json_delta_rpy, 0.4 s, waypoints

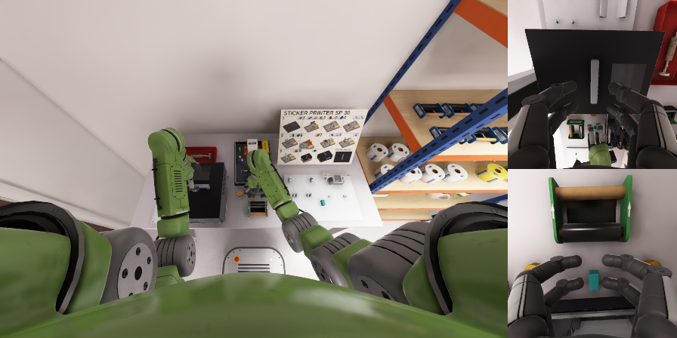R 419 -18 12, -21 -1 -98, -1 100 0, 26, tips 18 -21 131, 18 21 131, -18 20 131, -18 -21 131. L 409 253 187, 0 0 -100, 100 0 0, 46, tips 18 31 147, 18 -31 147, -18 -31 146, -18 31 147. Base. Head 0 60. Camera 100 1 827, 50 0 -87, 0 -100 0

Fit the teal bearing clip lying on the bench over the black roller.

{"right": {"position": {"x": -1.6, "y": 1.9, "z": -6.5}, "rotation": {"roll": 0.1, "pitch": -0.1, "yaw": 0.0}, "thumb": {"thumb_x": 0.0, "thumb_y": 0.0, "thumb_z": 0.1}, "index": {"index_x": 0.0, "index_y": 0.4, "index_z": 0.0}, "middle": {"middle_x": 0.0, "middle_y": 0.3, "middle_z": 0.1}, "ring": {"ring_x": 0.0, "ring_y": -0.3, "ring_z": 0.1}}, "left": {"position": {"x": 0.0, "y": 0.1, "z": 0.0}, "grip": 0.37, "thumb": {"thumb_x": 0.0, "thumb_y": -0.7, "thumb_z": -0.1}, "index": {"index_x": 0.0, "index_y": 0.5, "index_z": -0.6}, "middle": {"middle_x": 0.0, "middle_y": -0.3, "middle_z": -0.1}, "ring": {"ring_x": 0.0, "ring_y": 0.3, "ring_z": -0.1}}, "base": {"forward": -0.1, "left": 0.1, "turn_left": 0.0}}
